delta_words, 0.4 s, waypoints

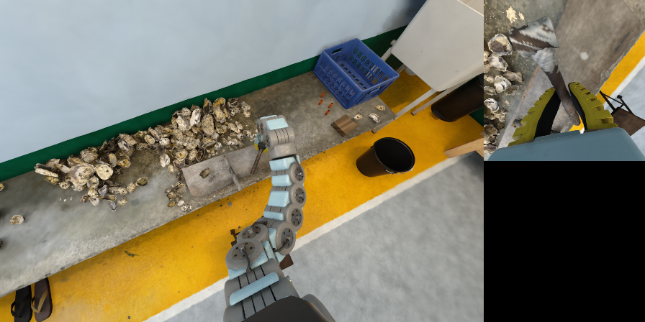R 107 792 376, 0 100 -1, 92 0 -40, 15. Base. Camera 902, 0 93 36, 100 0 0

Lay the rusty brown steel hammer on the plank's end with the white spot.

R right 41 down 13 away 11 cw 17 close 9 B500500500
